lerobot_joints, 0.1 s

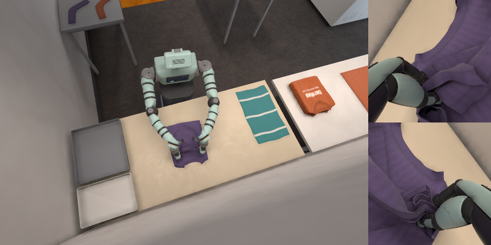R joints 98 26 -63 36 96 -84 45, 732 -103 34, -26 -4 -97, 95 15 -26, 0, tips 13 32 106, 18 45 106, 2 44 107. L joints 98 25 -62 39 92 -87 56, 726 87 34, -26 2 -97, -96 6 26, 0, tips 14 -32 106, 18 -45 106, 4 -40 104. Torso joints 137. Base. Camera 968 -129 1430, -33 9 -94, 18 98 3
{"right_j1.pos": 98.5, "right_j2.pos": 26.1, "right_j3.pos": -62.5, "right_j4.pos": 35.6, "right_j5.pos": 95.5, "right_j6.pos": -83.9, "right_j7.pos": 45.4, "right_grip.pos": 0, "right_thumb_x.pos": 12.8, "right_thumb_y.pos": 31.6, "right_thumb_z.pos": 106.0, "right_index_x.pos": 17.9, "right_index_y.pos": 44.9, "right_index_z.pos": 106.1, "right_middle_x.pos": 1.8, "right_middle_y.pos": 44.0, "right_middle_z.pos": 106.5, "left_j1.pos": 98.3, "left_j2.pos": 25.1, "left_j3.pos": -62.0, "left_j4.pos": 38.5, "left_j5.pos": 92.3, "left_j6.pos": -86.5, "left_j7.pos": 56.0, "left_grip.pos": 0, "left_thumb_x.pos": 13.8, "left_thumb_y.pos": -31.8, "left_thumb_z.pos": 105.9, "left_index_x.pos": 18.2, "left_index_y.pos": -44.7, "left_index_z.pos": 106.1, "left_middle_x.pos": 3.5, "left_middle_y.pos": -40.1, "left_middle_z.pos": 104.4, "t1.pos": 136.6, "forward.pos": 0.0, "left.pos": 0.0, "turn_left.pos": 0.0}

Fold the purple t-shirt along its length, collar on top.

{"right_j1.pos": 97.8, "right_j2.pos": 27.3, "right_j3.pos": -62.9, "right_j4.pos": 38.3, "right_j5.pos": 93.7, "right_j6.pos": -81.5, "right_j7.pos": 46.2, "right_grip.pos": 0, "right_thumb_x.pos": 12.8, "right_thumb_y.pos": 32.9, "right_thumb_z.pos": 104.1, "right_index_x.pos": 17.9, "right_index_y.pos": 47.0, "right_index_z.pos": 105.5, "right_middle_x.pos": 3.5, "right_middle_y.pos": 46.0, "right_middle_z.pos": 104.8, "left_j1.pos": 97.7, "left_j2.pos": 26.1, "left_j3.pos": -62.4, "left_j4.pos": 40.9, "left_j5.pos": 90.4, "left_j6.pos": -84.4, "left_j7.pos": 56.9, "left_grip.pos": 0, "left_thumb_x.pos": 12.7, "left_thumb_y.pos": -31.8, "left_thumb_z.pos": 103.8, "left_index_x.pos": 17.6, "left_index_y.pos": -47.4, "left_index_z.pos": 105.0, "left_middle_x.pos": 3.6, "left_middle_y.pos": -47.9, "left_middle_z.pos": 104.9, "t1.pos": 136.6, "forward.pos": 0.0, "left.pos": 0.0, "turn_left.pos": 0.0}
